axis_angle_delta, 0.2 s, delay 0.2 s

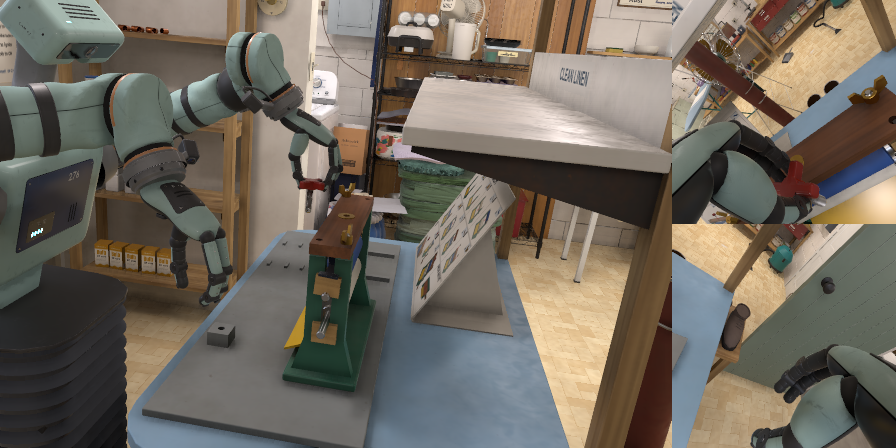R 522 -332 237, 0 0 -100, 87 -49 0, 37, tips 13 15 104, 18 64 105, 4 64 105. L 583 -17 287, 0 0 -100, -97 -24 0, 20, tips 13 -22 104, 17 -55 105, 4 -55 105. Base. Camera 745 -881 504, -13 94 -30, 98 16 8

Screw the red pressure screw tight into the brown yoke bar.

right position: -0.1 -0.1 0.0; rotation: 0.77 -0.14 -0.63 0.1; thumb: -0.1 0.0 0.0; index: 0.0 0.0 0.0; middle: 0.0 0.1 0.0
left position: 3.5 1.4 2.0; rotation: 0.00 -0.03 1.00 16.3; gripper: 0.5; thumb: 0.1 -1.5 -0.4; index: 0.0 0.9 -0.3; middle: 0.0 0.6 -0.2
